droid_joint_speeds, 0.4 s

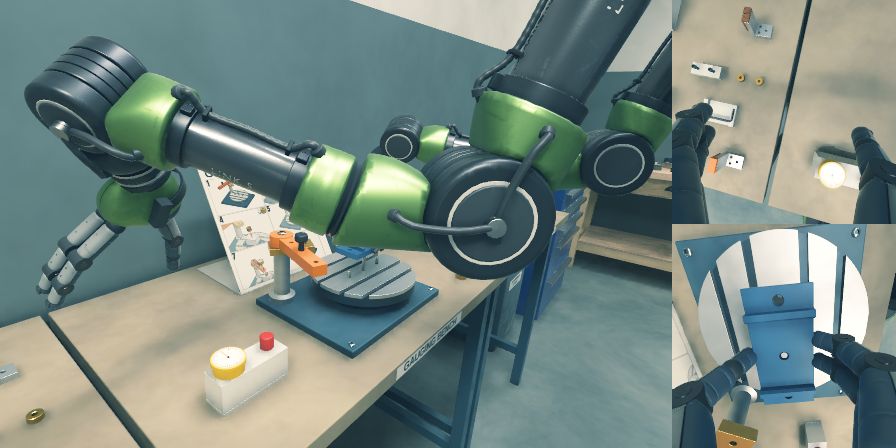R joints -34 15 84 -18 -64 -151, 550 55 133, -1 0 -100, -99 -13 1, 50, tips 0 -34 145, 12 33 146, -12 33 146. L joints 45 14 96 41 -106 63, 510 535 210, 37 22 -90, 26 -96 -13, 126, tips 0 75 145, 12 -74 147, -12 -74 147. Torso joints 830. Base. Camera 9 629 427, 71 -64 -31, -66 -75 3

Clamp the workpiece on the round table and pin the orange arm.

[0.02, 0.00, -0.23, 0.00, 0.23, 0.04, 0.72, 0.000, 0.000, 0.000, 0.000, 0.000, 0.000, 0.000, 0.000, 0.000, 0.00, 0.00, 0.00, 0.00, 0.00, 0.00, 0.00, 0.000, 0.000, 0.000, 0.000, 0.000, 0.000, 0.000, 0.000, 0.000, 0.000, 0.000, 0.000, 0.000]
